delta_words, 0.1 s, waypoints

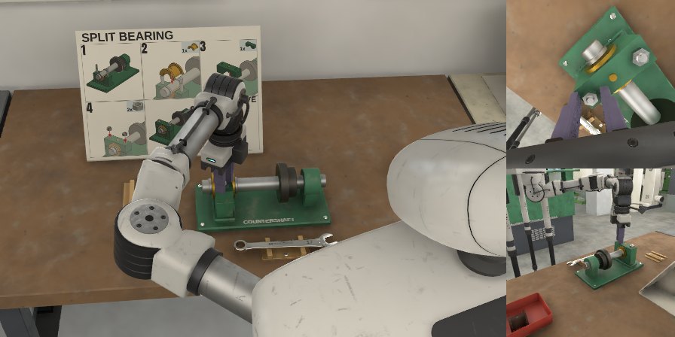R -33 911 934, 0 100 0, 41 0 91, 26. Camera 1908, 2 68 73, 100 -3 0

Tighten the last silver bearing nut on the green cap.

R up 1 ccw 17
